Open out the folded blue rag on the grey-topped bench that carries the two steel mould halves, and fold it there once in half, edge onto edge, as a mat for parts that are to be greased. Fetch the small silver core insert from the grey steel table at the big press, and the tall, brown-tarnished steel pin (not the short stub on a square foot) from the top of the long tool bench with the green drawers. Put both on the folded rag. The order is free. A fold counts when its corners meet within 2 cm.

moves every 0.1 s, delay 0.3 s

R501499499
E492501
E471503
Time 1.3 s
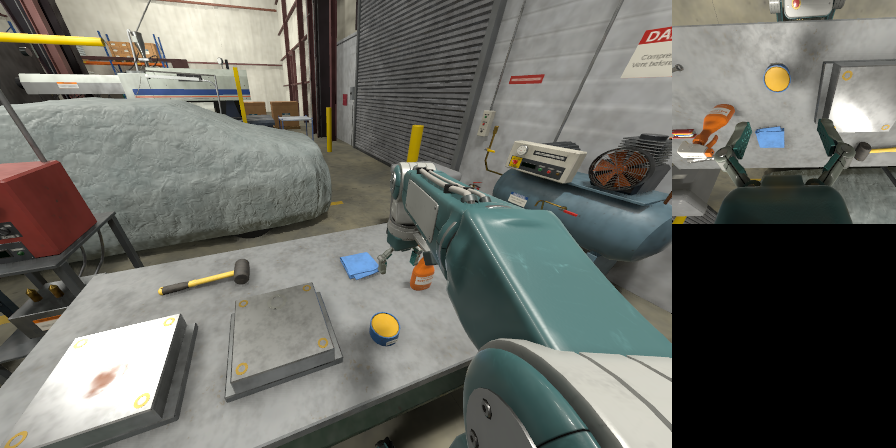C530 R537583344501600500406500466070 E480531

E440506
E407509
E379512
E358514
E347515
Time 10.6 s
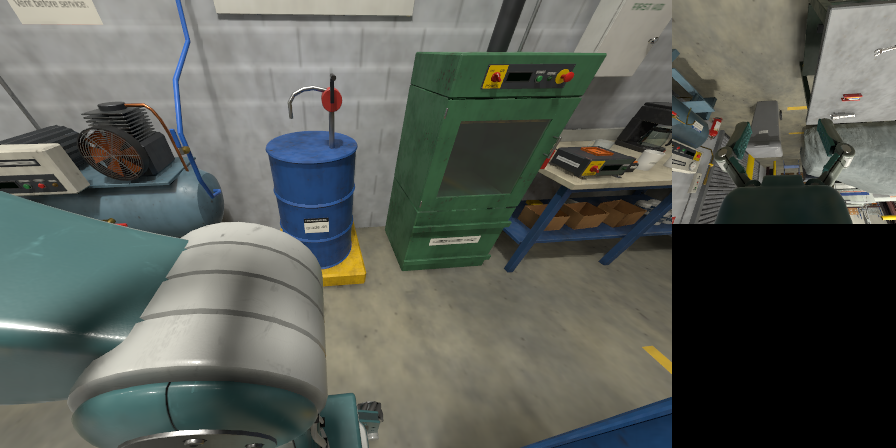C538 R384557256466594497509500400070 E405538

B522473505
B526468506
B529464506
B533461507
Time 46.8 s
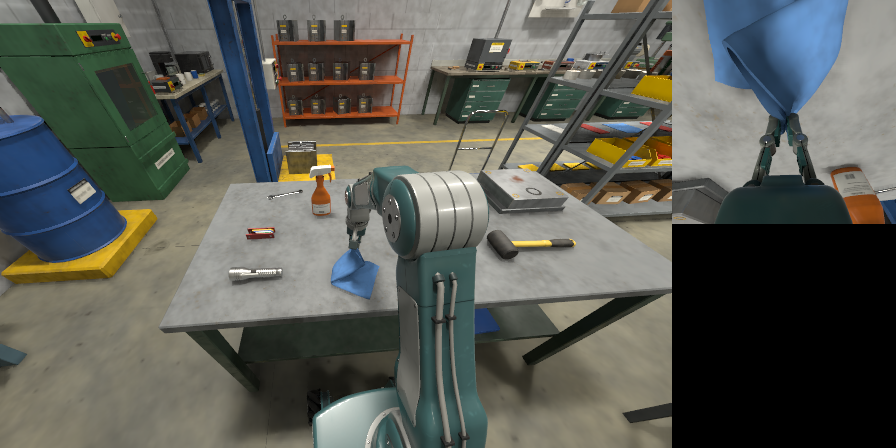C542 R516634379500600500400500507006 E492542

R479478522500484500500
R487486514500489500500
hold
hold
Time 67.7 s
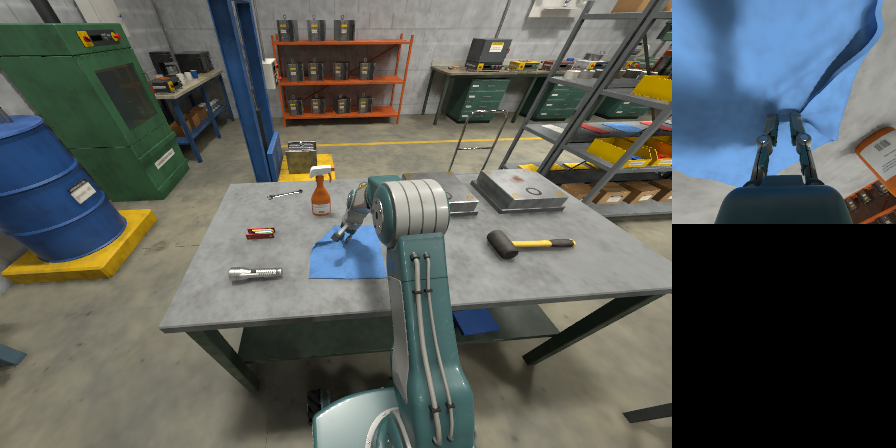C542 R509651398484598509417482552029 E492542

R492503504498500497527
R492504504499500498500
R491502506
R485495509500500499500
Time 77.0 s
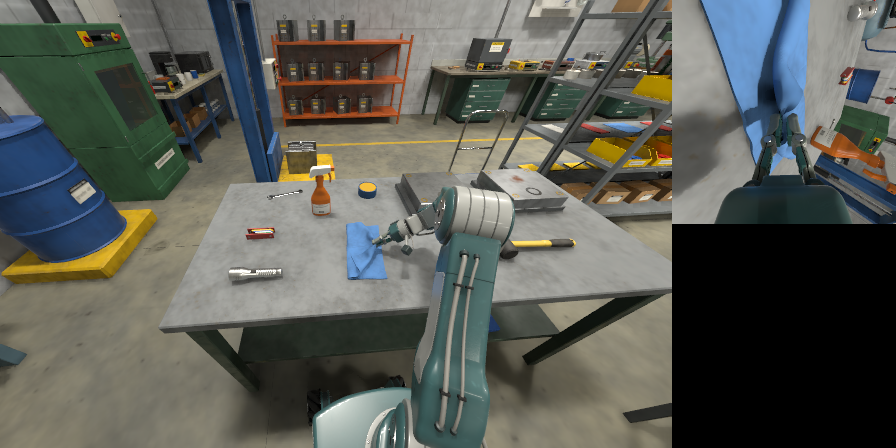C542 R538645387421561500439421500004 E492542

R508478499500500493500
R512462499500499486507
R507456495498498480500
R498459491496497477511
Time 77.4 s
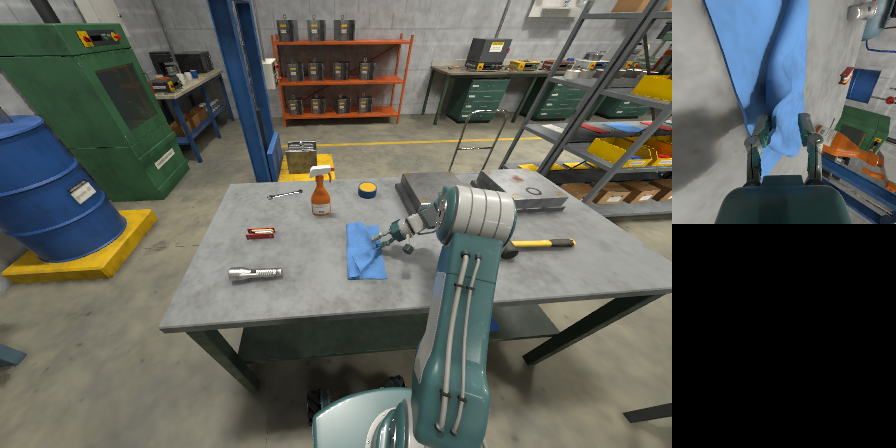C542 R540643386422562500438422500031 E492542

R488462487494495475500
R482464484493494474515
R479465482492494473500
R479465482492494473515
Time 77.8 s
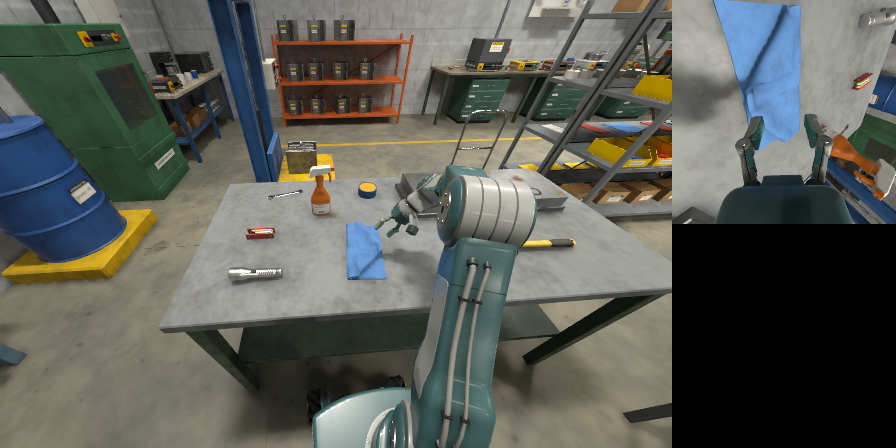C542 R541626384444583495417444500048 E492542

R479466483492493473500
R481467484493494474500
R488479489495497484500
R496492495498499494500
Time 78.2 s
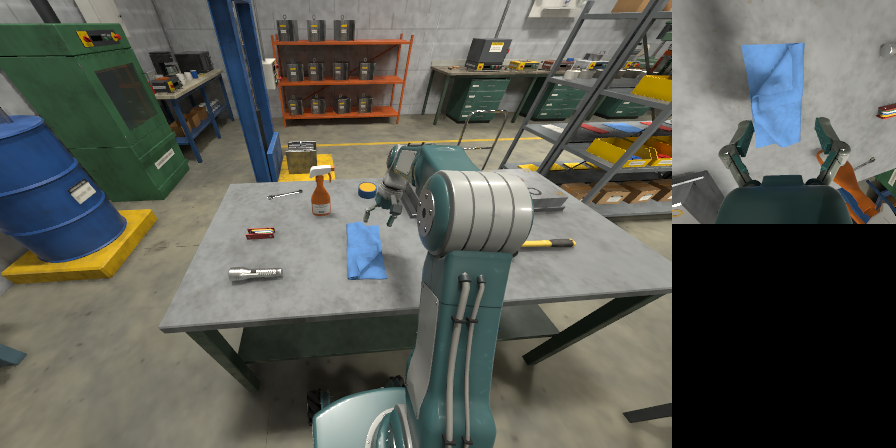C542 R532610376486597481401485496070 E492542

R501499499
hold
hold
hold
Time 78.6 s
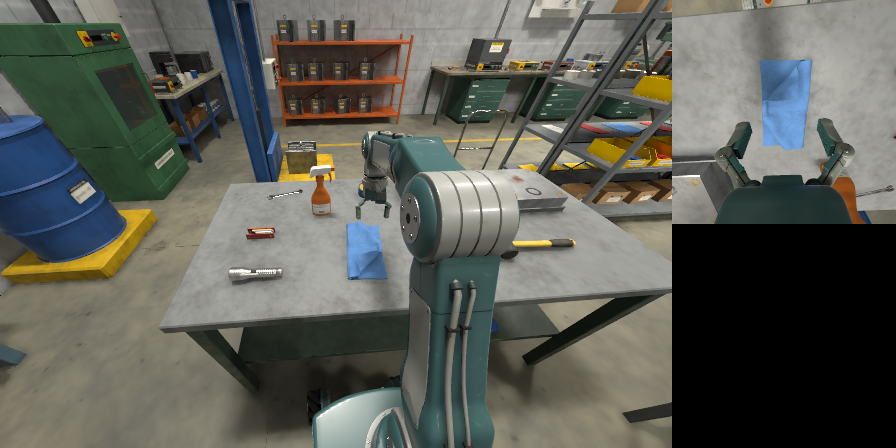C542 R529604374502597477400500494070 E492542

R501499499
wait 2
R503515514502493503494
R505531529505487505487
R506538536506485505500
R506536536507486505489
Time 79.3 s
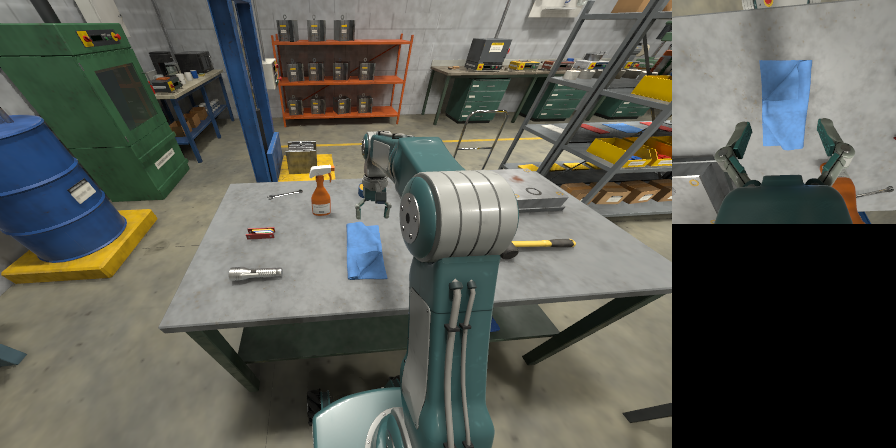C542 R529605375501597477400499492070 E492542

R505537536507486506500
R505537536507485506492
R505537536507485505500
R505536535507486505496
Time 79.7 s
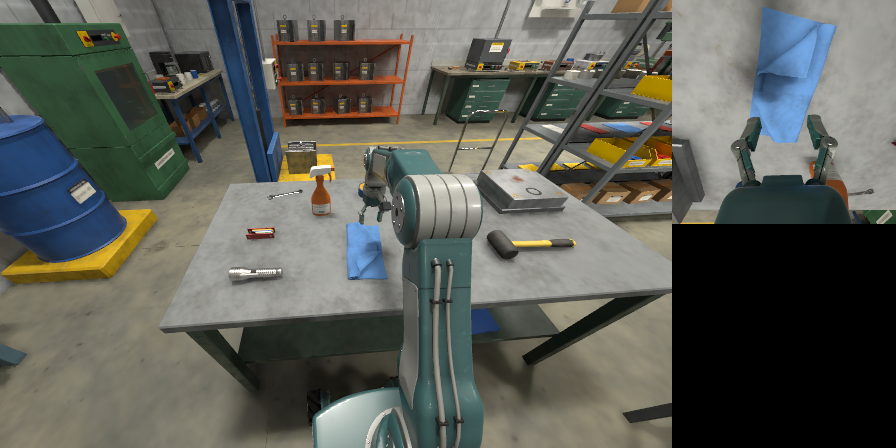C542 R531623392497599486406492468050 E492542

R504532527506489505500
R503527517504492503500
R501521508
R501518503
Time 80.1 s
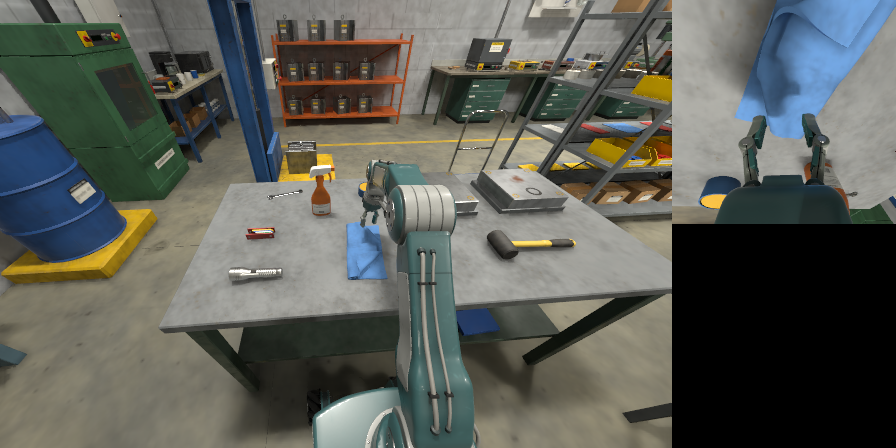C542 R533639406491599493415489449040 E492542

R501516500
R500515499501500500488
R498508497500500501500
R496501496500500501480
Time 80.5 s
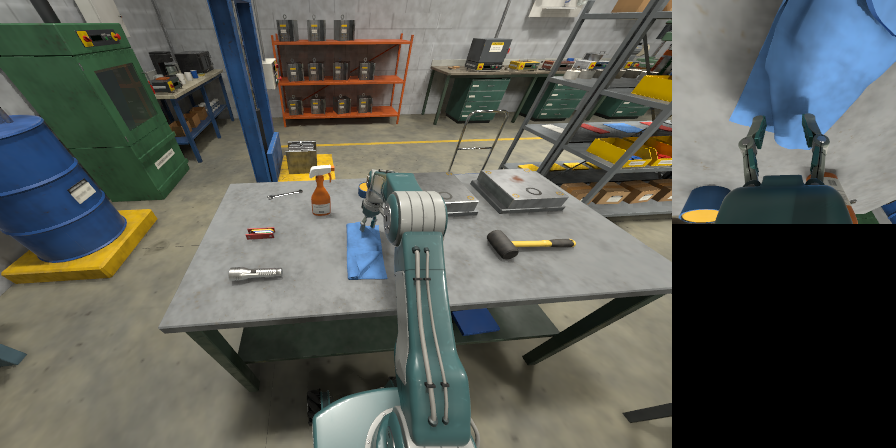C542 R533647409491599494416489446040 E492542

R496498496
R496498496500500500490
R496499496500500500490
R497499497501500498493
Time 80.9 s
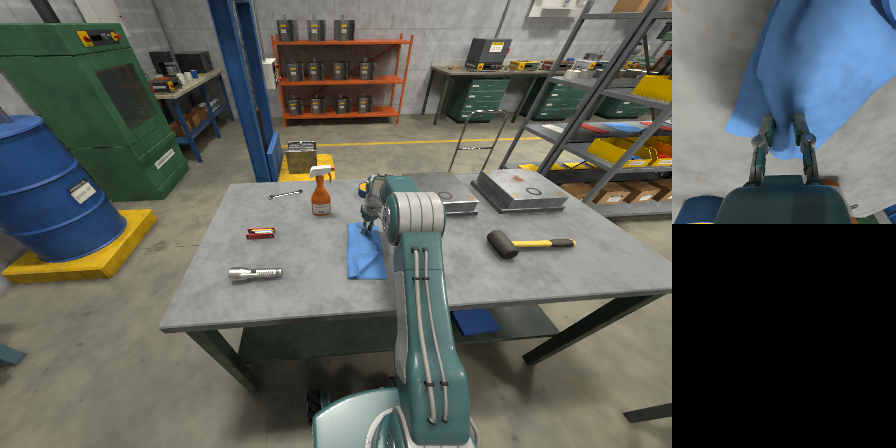C542 R532650408490599494417488446020 E492542

R498498498504500494500
R498498498506499491500
hold
R500499499502500498500
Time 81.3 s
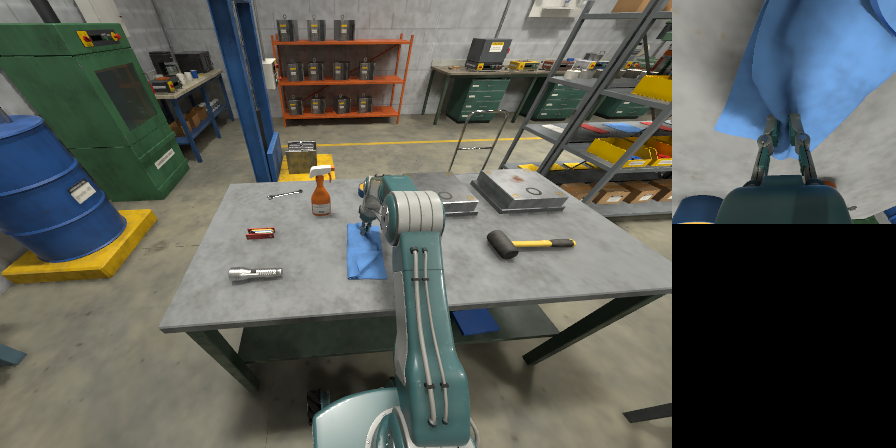C542 R530650407494600496416493446007 E492542

hold
hold
R500499499
hold
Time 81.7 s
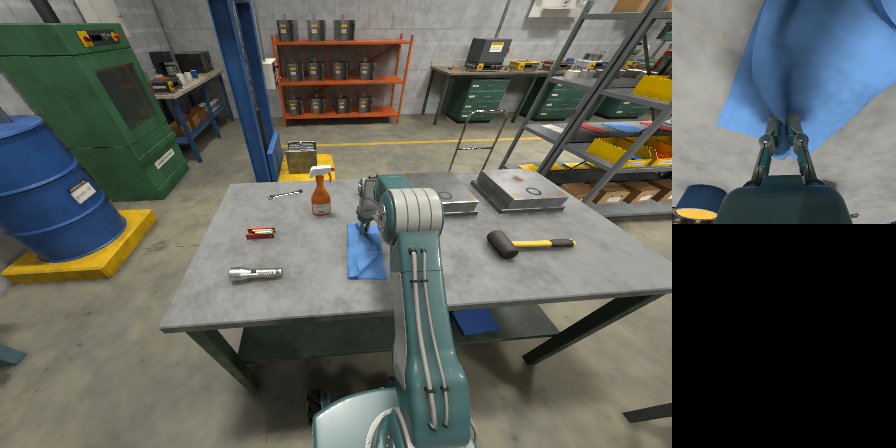C542 R530650407499600500416499445007 E492542

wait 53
R498490497504500493500
R496481496509500486500
R494480495512500483500
R495486495512500482500
R496490496512500481500
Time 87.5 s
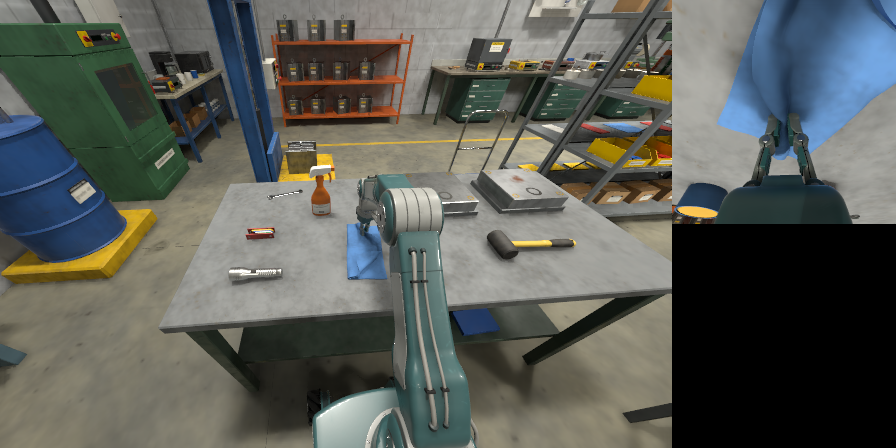C542 R529649406503600502416504445007 E492542

R496491496512500480500
R496491496513500480500
R496492496512500481500
R498494498508500488500
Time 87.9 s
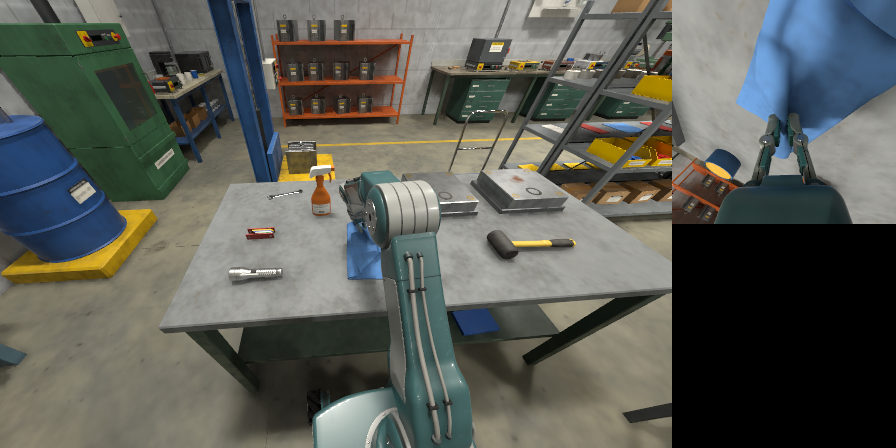C542 R527643405532592521423539450007 E492542

R499497499
hold
hold
hold
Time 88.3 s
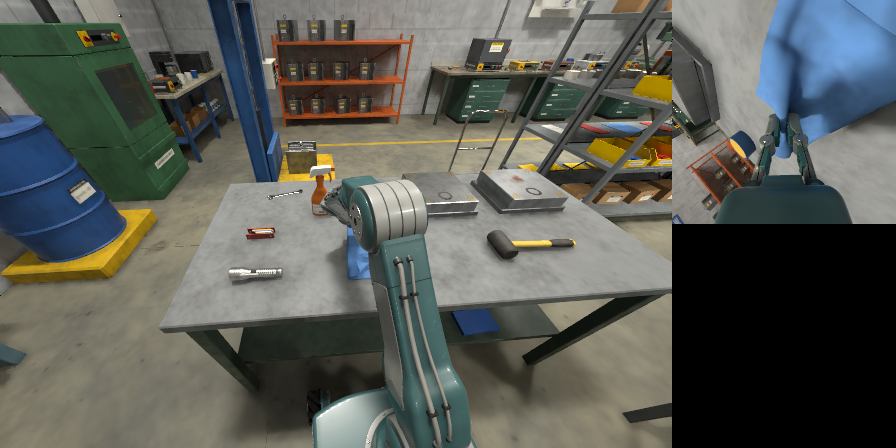C542 R526641404551579533433561457007 E492542

R506502501505500491500
R509506503510500484500
R505510502509500486500
R500512499505500493500
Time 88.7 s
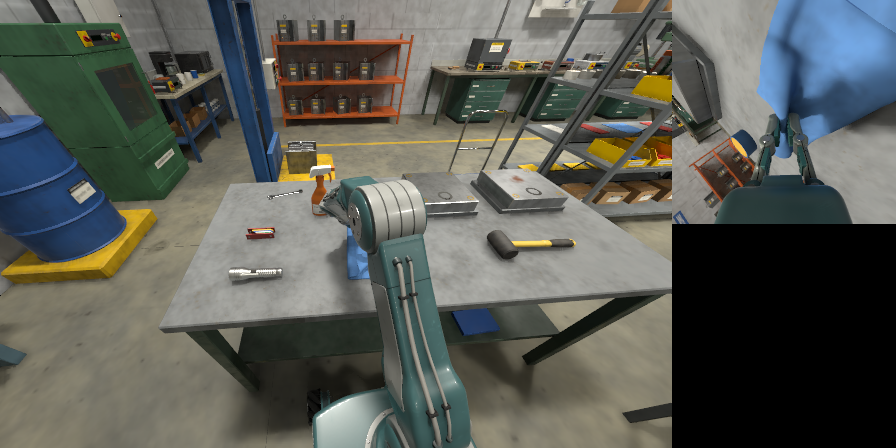C542 R526640404552578534434563458007 E492542

R498511497499500503500
R497509497493500511500
R498504497489500517500
R498503498487500520500
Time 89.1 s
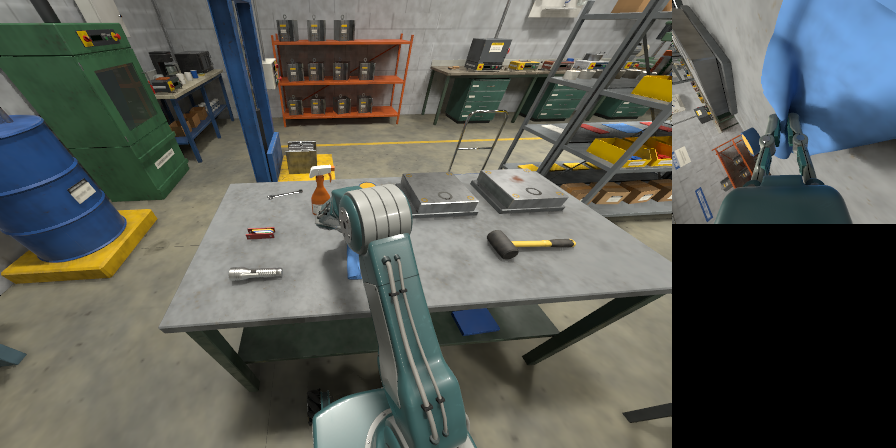C542 R527646405564565541445576465007 E492542

R500502499487500521500
R503501501487500521500
R506500503486500522500
R508501504486500522500
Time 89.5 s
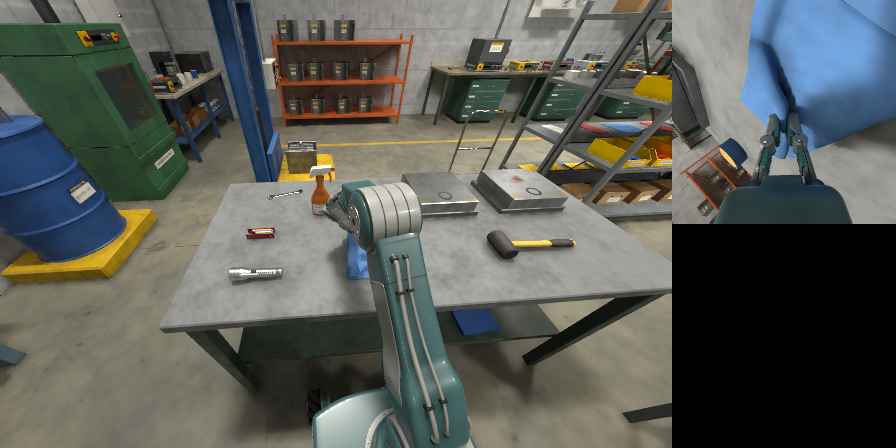C542 R526649404541587527427549453006 E492542

R509501504486500522500
R508500504487500520500
R505500502492500513500
hold
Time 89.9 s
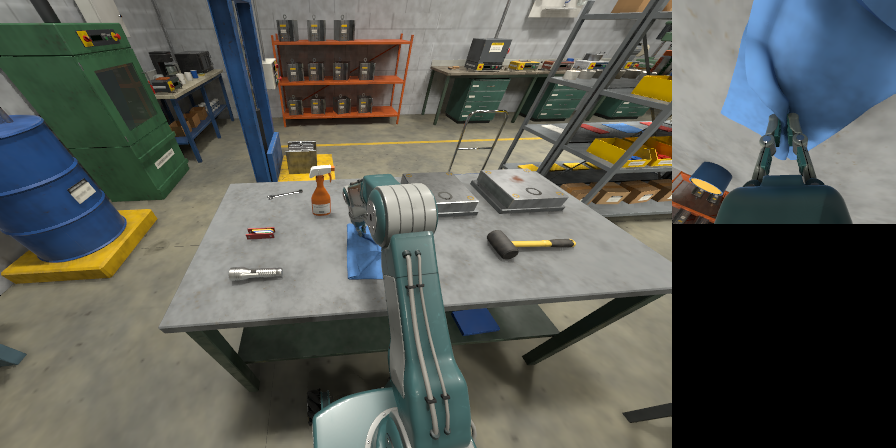C542 R528649405512599507417514446006 E492542

R501499499
hold
hold
R500501499
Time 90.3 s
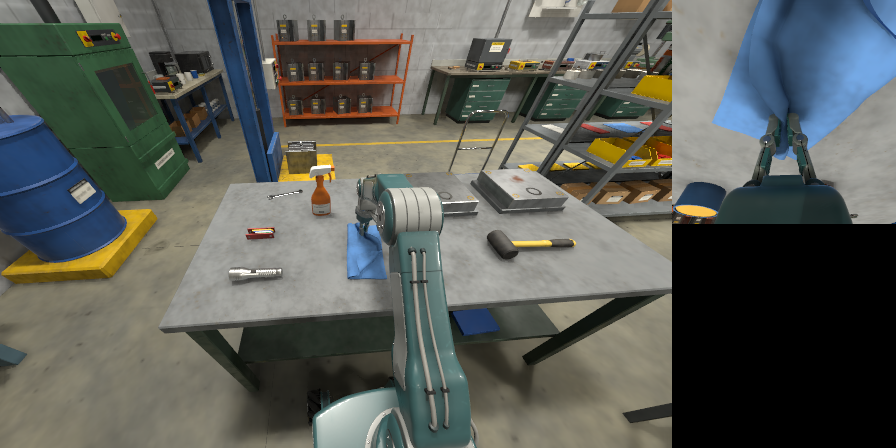C542 R529650406500600500416500445006 E492542

R500503499500500501510
R503502500
R506501501500500500521
R506500503
R506500503500500500515
R506500503
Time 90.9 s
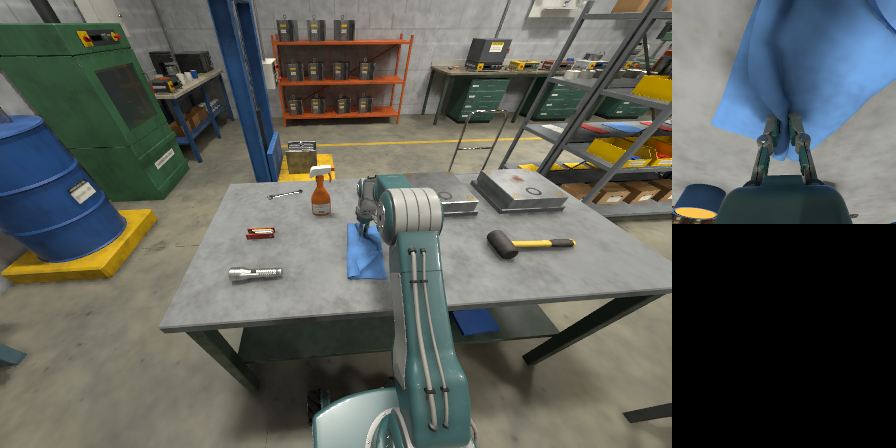C542 R530651406499600500416500445019 E492542

R506501503500500500515
R506501503
R506501502
R504500501
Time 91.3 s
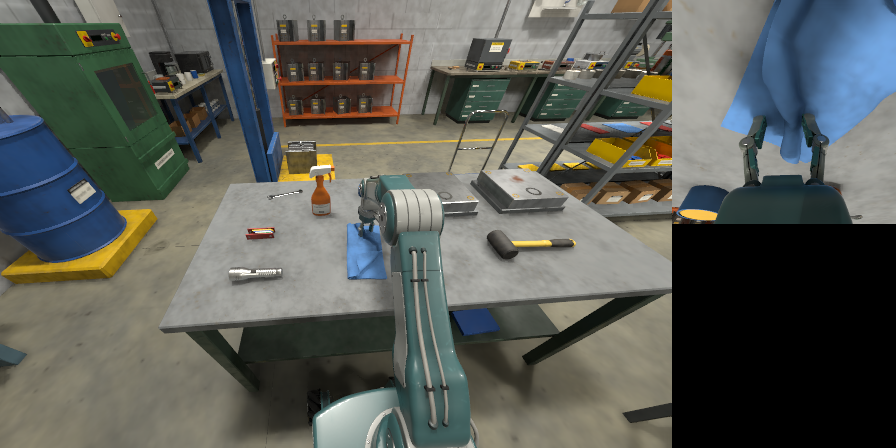C542 R532651408499600500416500445040 E492542

hold
hold
R500480498
R500461495499501500500
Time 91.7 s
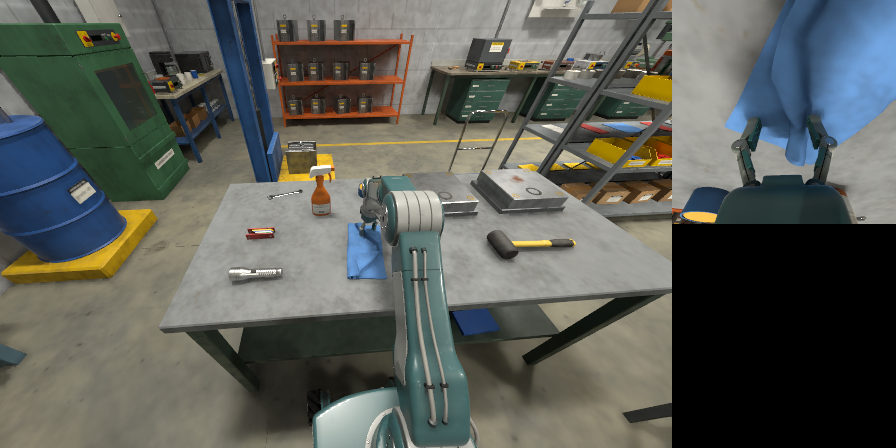C542 R534652409499600500416500445050 E492542

R500453483497507499500
R499457470494513498503
R498459461493516498500
R498461458492517498500
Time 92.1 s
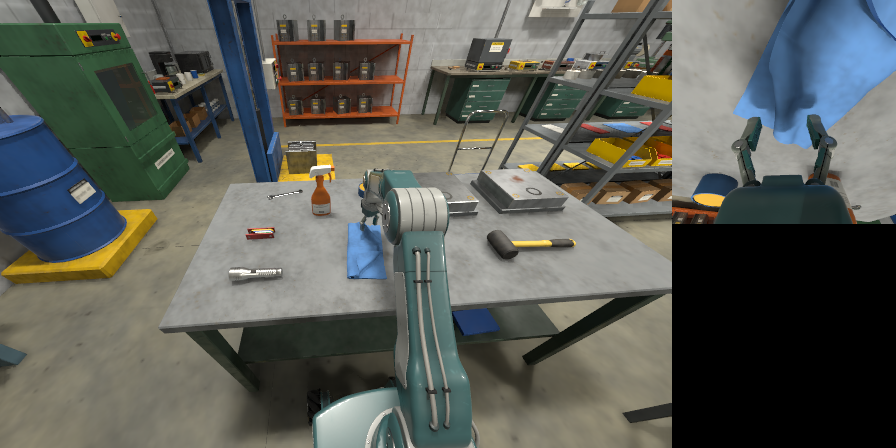C542 R534642407500600499415499447050 E492542

R498462457491517497500
R497462457491517497503
R497461457491517497500
R498464460492516498500
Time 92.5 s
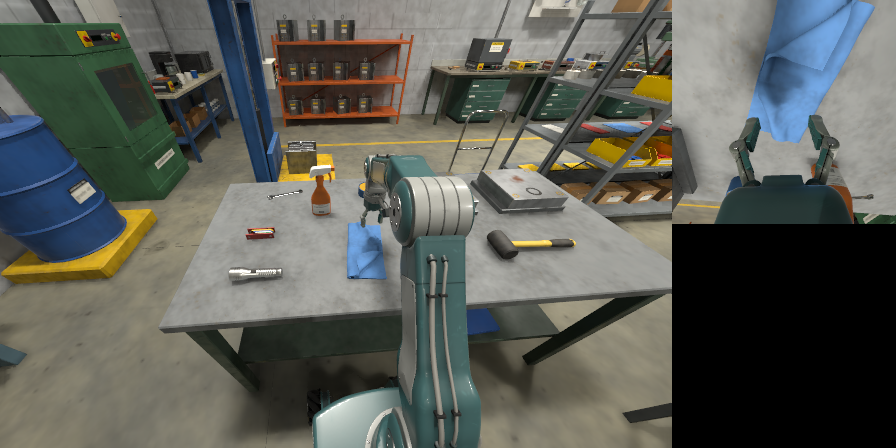C542 R533625391502599489405498468053 E492542

R499477474494510499500
R500491490497504500500
hold
hold
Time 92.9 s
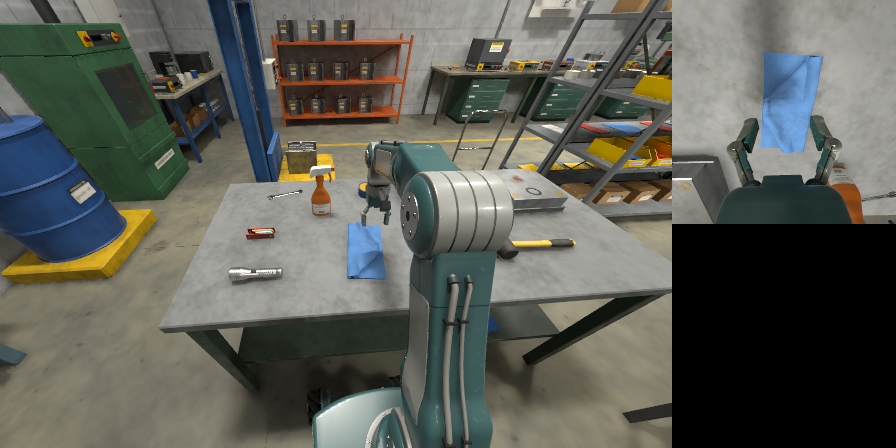C542 R532610375501597478400499491056 E492542

R497512503501512496489
R493524507502523492478
R491530508502528490500
R492529508503528490474
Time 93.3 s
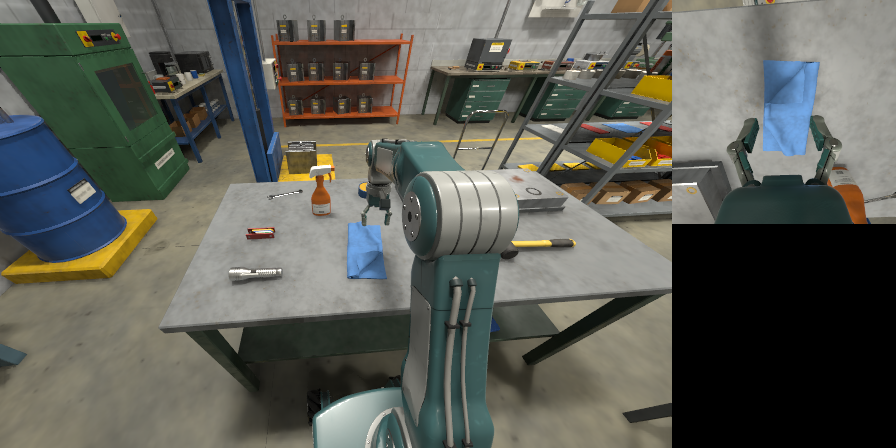C542 R532610374501597476400500495056 E492542

R491529508503528491500
R491528508503528491487
R492529508503528491500
R492529508503528491490
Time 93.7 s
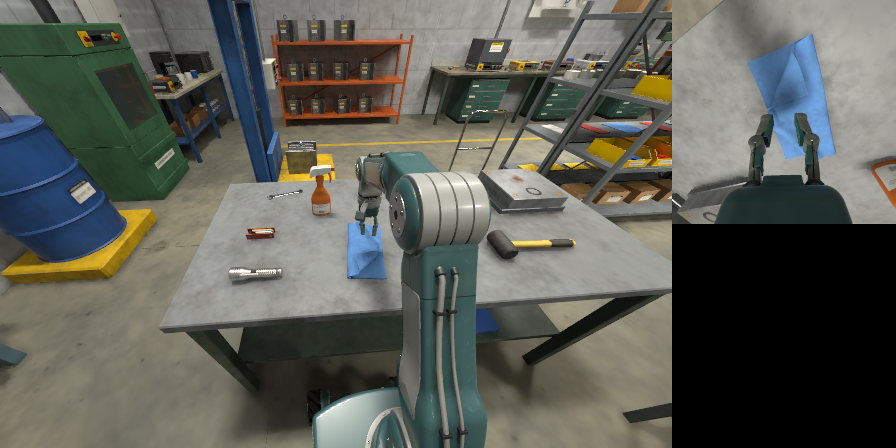C542 R528623378506597478407514535023 E492542

R493529507503528491500
R493528506503525491500
R496523503502516494500
R498517501
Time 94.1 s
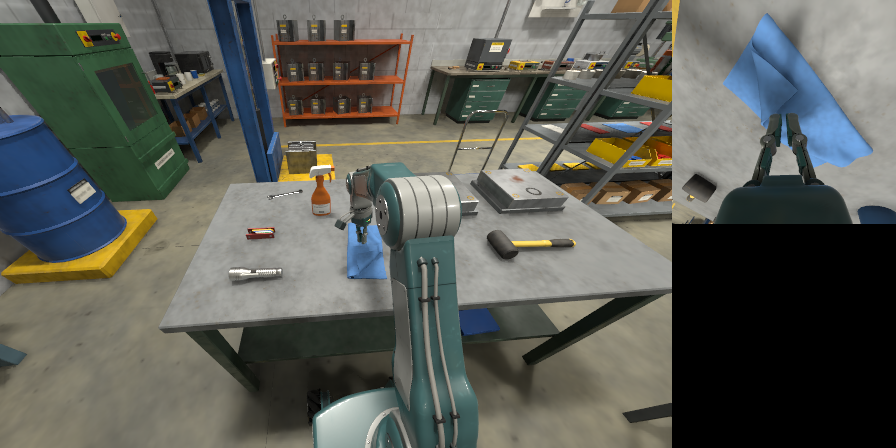C542 R524636382511597478432523570002 E492542

R500515500
R501514498501500501517
R504508495507500504500
R506501492512500507533
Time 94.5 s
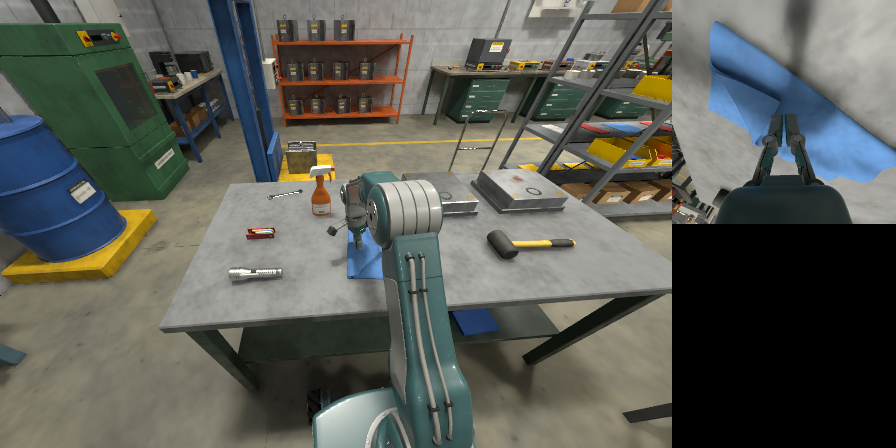C542 R522647384513597478449526582002 E492542

R507498490511500507500
R507500489507500505525
R506501490504500503500
R506502490503500502528
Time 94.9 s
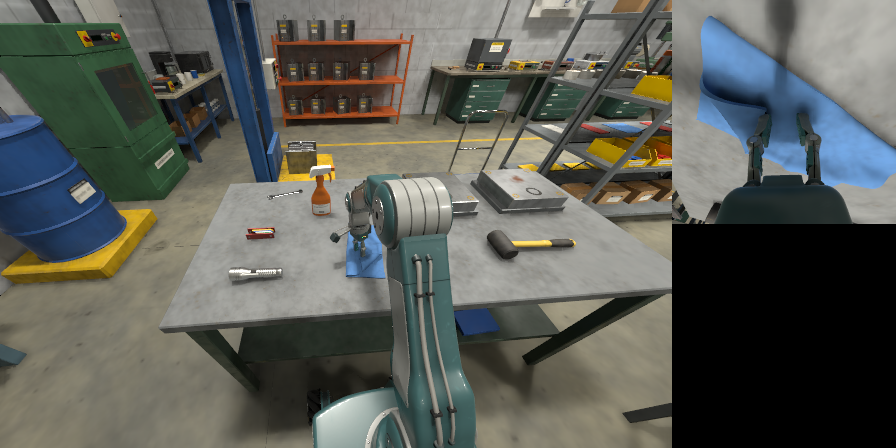C542 R524650381507599489448513584035 E492542

R506504490502500501500
R507503490502500501500
R510495486
R513486481
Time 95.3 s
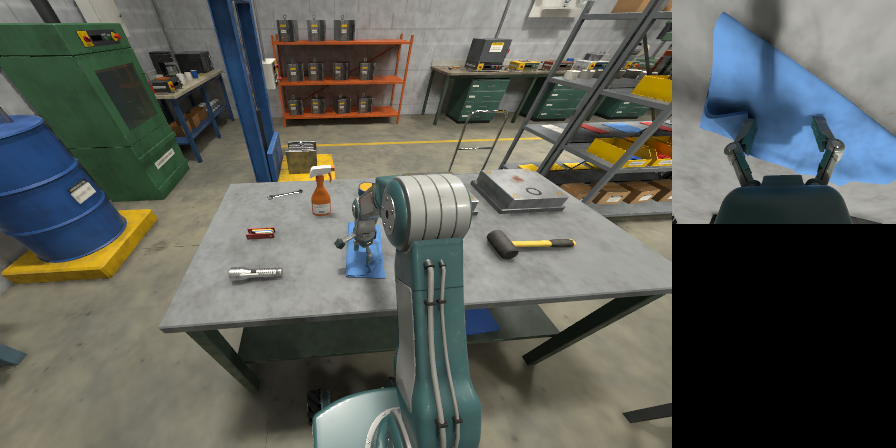C542 R526651377503600495447506585066 E492542

R513480478
R512477480
R511468484
R510460490499498500500
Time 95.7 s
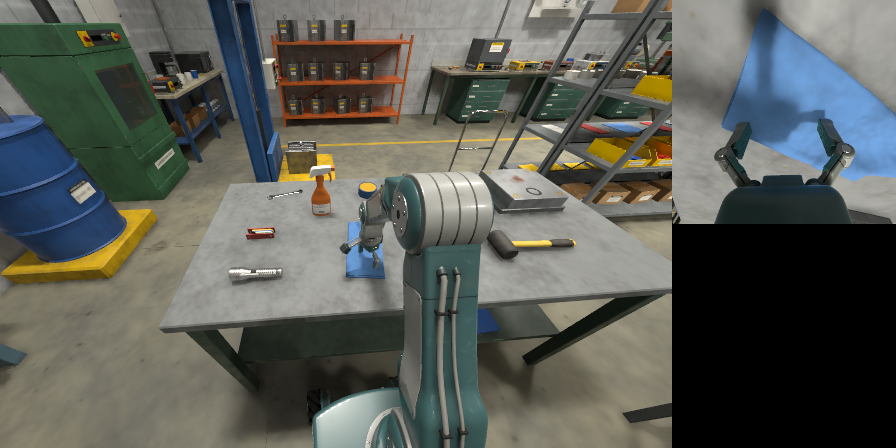C542 R531648370502600497447504585070 E492542

R507462497498490501500
R505471503497481502497
R504478506497475503500
R503481507496473504497
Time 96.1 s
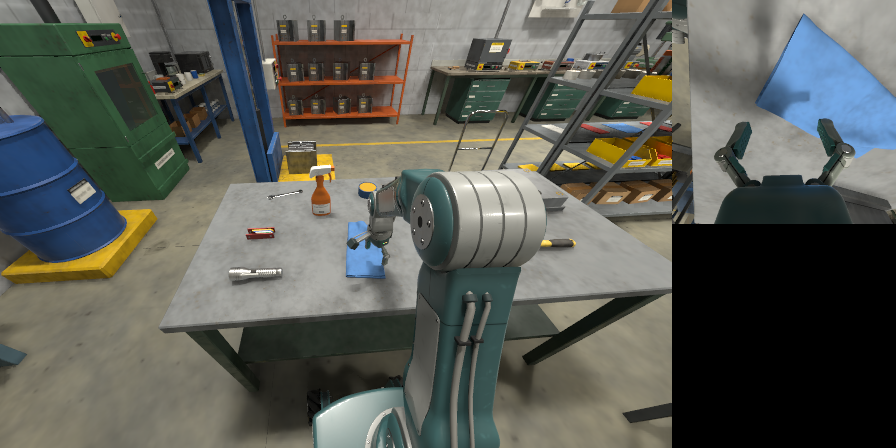C542 R534635365502600496445504583070 E492542

R503482508496472504500
R504482509496472503500
R504481509497472503500
R504481509497471504497
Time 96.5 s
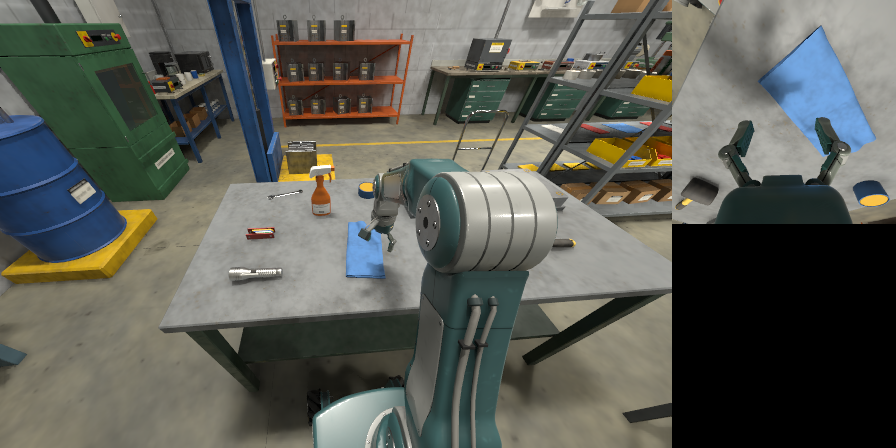C542 R536625369499600490415504553066 E492542

R504482509496471504500
R504484509496474503500
R503489505498484502500
R502495501500494501500
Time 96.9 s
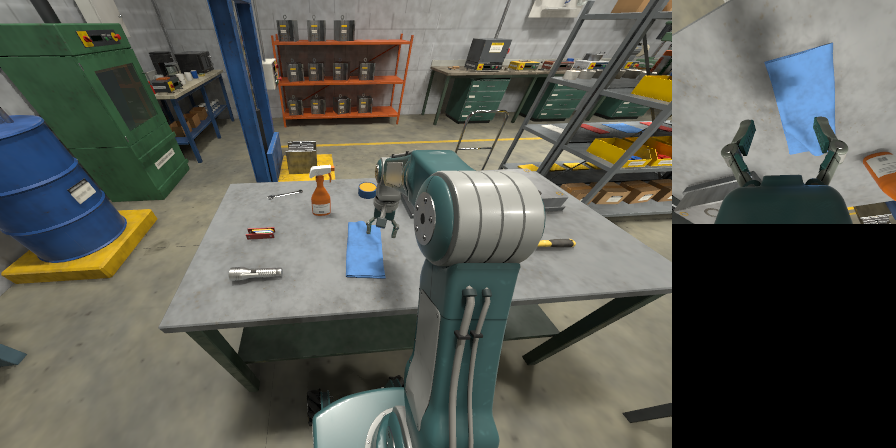C542 R537618372499599486402501518063 E492542

hold
hold
R502518507503502501495
R505538514507504502489
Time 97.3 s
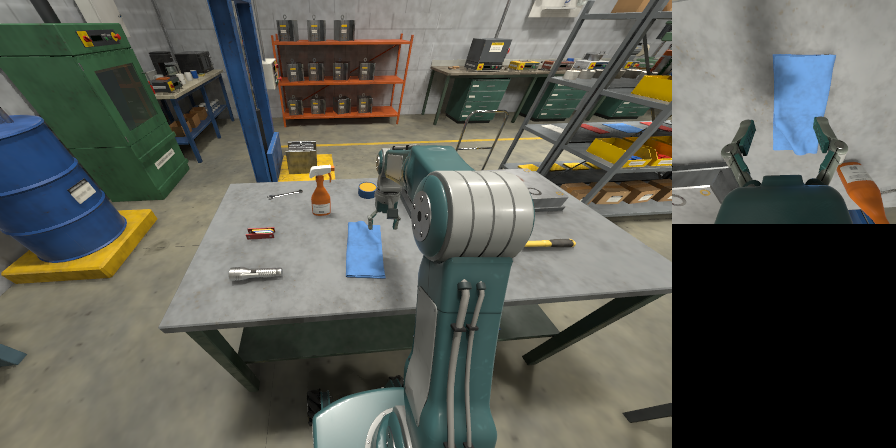C542 R538615374500599483400499498063 E492542

R506547517508505503500
R506544517508504503495
R506544517508504503500
R505541514508504502500
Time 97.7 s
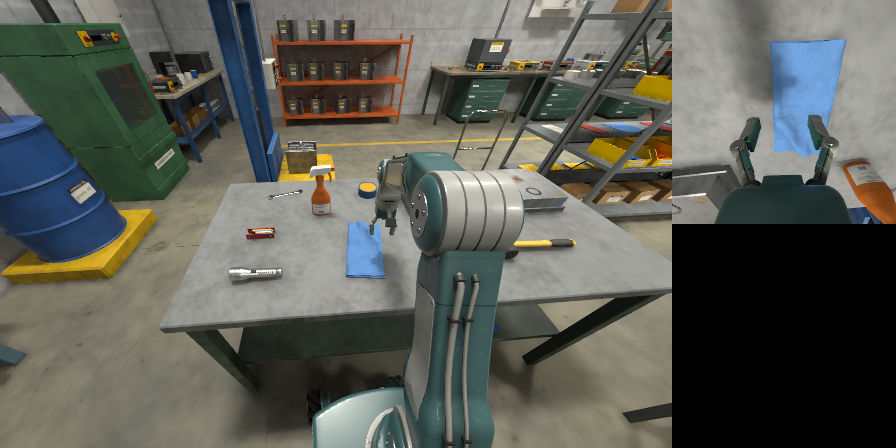C542 R539625379497599489400497502052 E492542

R503531509506503501500
R501521503
R501516500
R500514499500500501489
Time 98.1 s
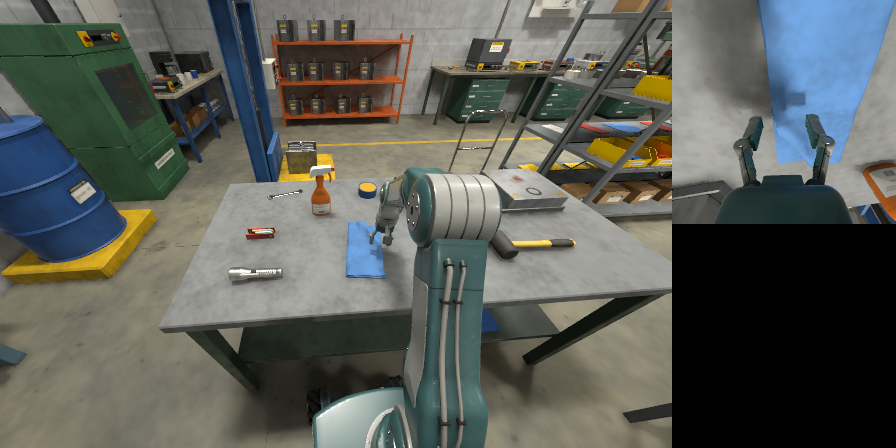C542 R541644385493600499400493506047 E492542

R498507499
R496499500500500501481
R495496500
R495497499500500499490
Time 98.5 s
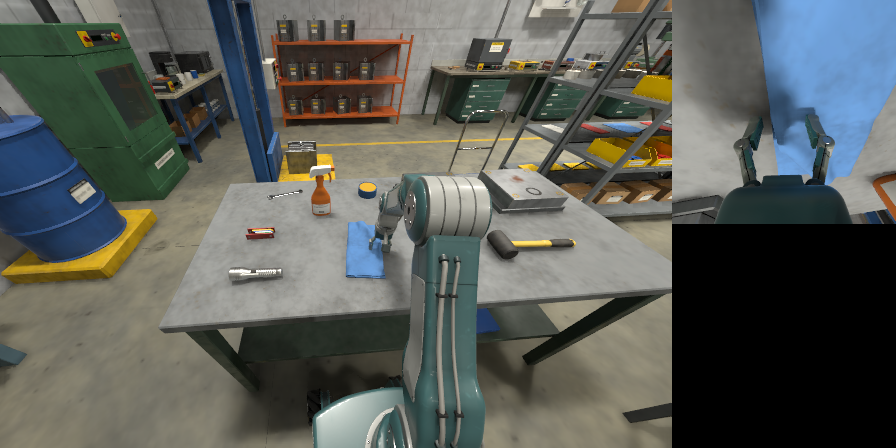C542 R541651386492600500401492507044 E492542

R495497499501500499490
R496497500501500500490
R496498500500500500500
R496498499499500499494
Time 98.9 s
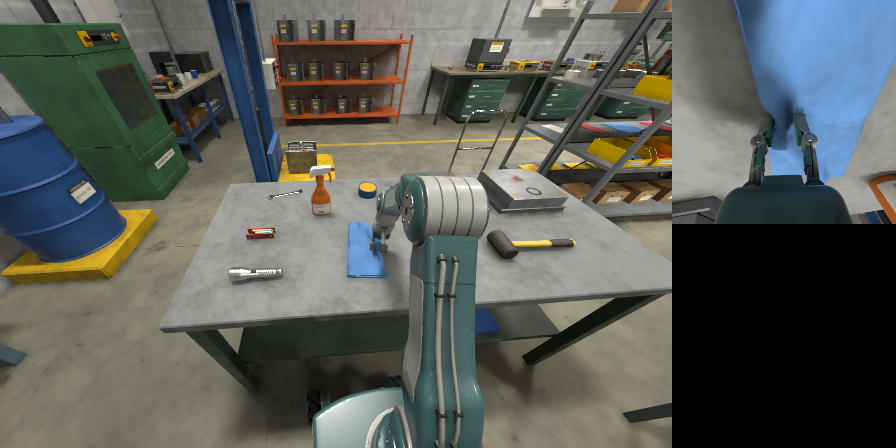C542 R539651386493600500401493507018 E492542

R497498499499500496500
R498499499500500494500
R499499500500500495500
hold
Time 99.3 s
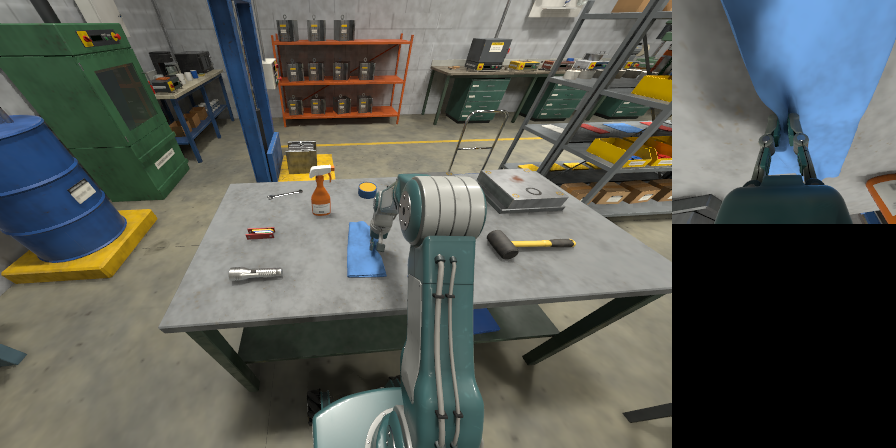C542 R537650386494600500400494507007 E492542

R500499499
hold
hold
R499499499
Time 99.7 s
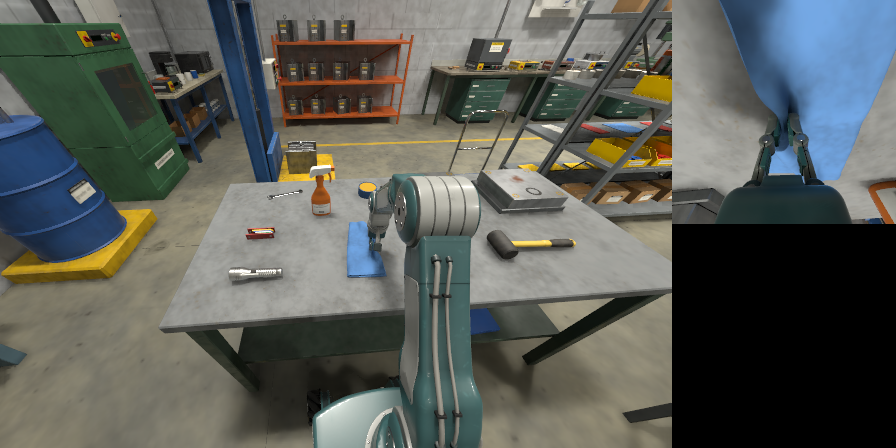C542 R537650386500600500400500507007 E492542

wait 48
R501499500
hold
hold
hold
hold
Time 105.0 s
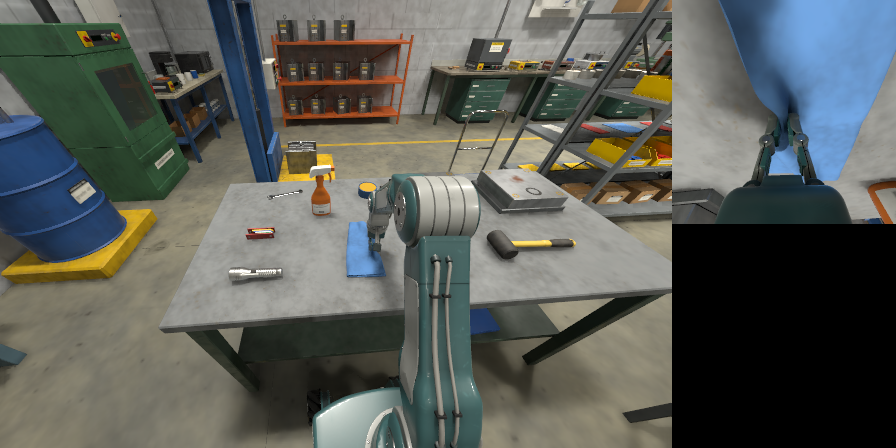C542 R536650387500600500400500507007 E492542

R496484499500500495500
R492472500500500491500
R494476500
hold
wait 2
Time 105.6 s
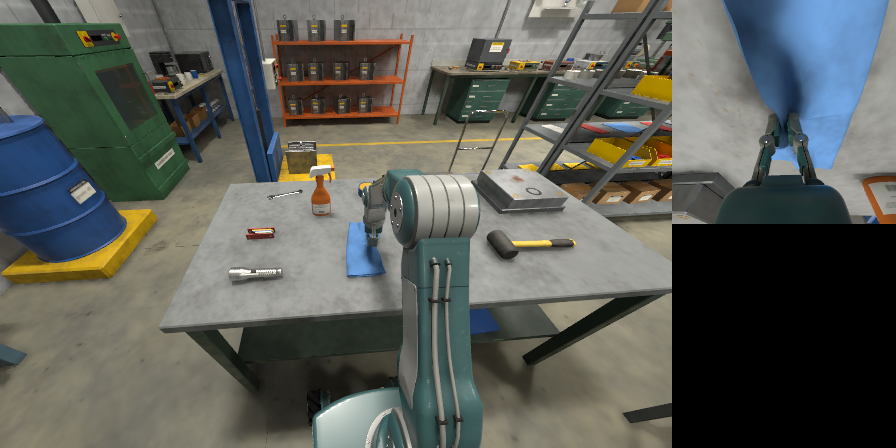C542 R534643387507600500401507507007 E492542

hold
R516503498500499502500
R531507497500497505500
R537509496500497506500
R534509496501497505500
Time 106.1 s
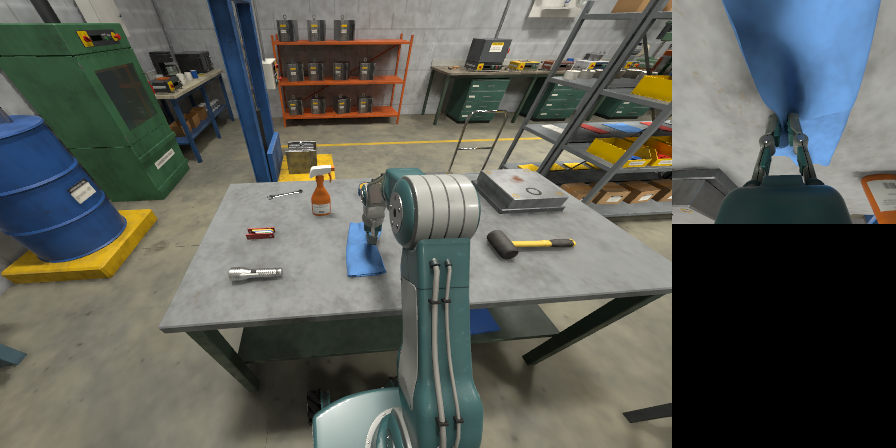C542 R535643387507600500401507507007 E492542

R531510497501497503500
R527510498500497501500
R517506498
hold
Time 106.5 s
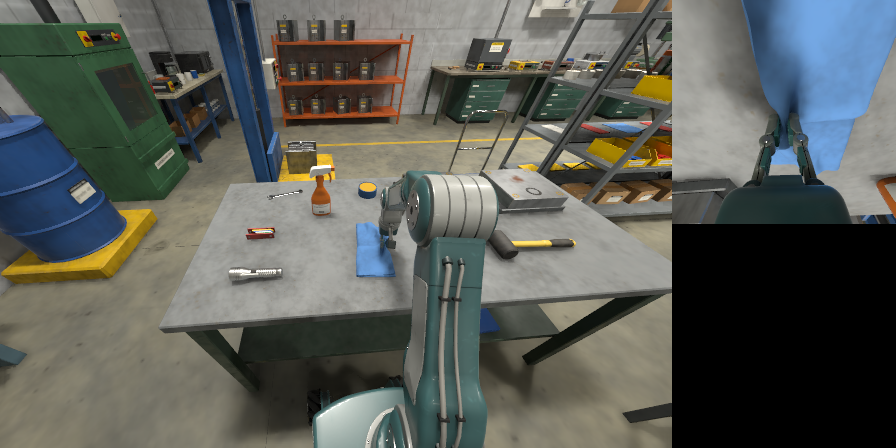C542 R549647385500600500400500502007 E492542

hold
R500499499
R501499499500500500513
R503499500
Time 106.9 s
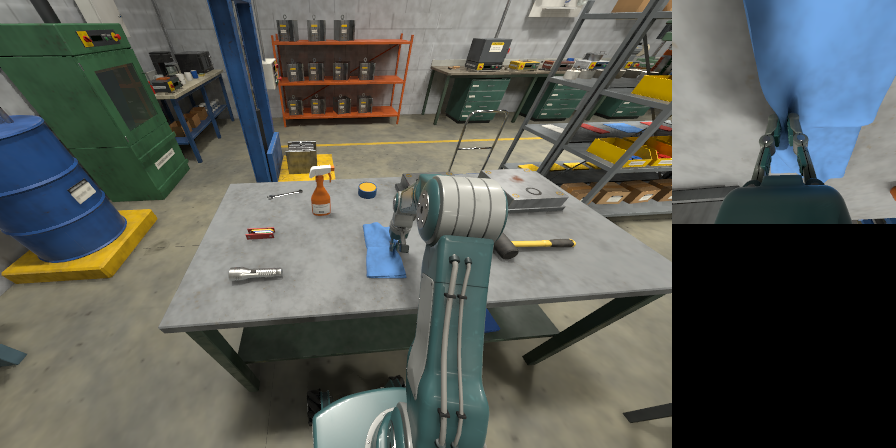C542 R555650385499600500400499500007 E492542

R506499500500500500528
R508500500
R508500499500500500515
R507500499
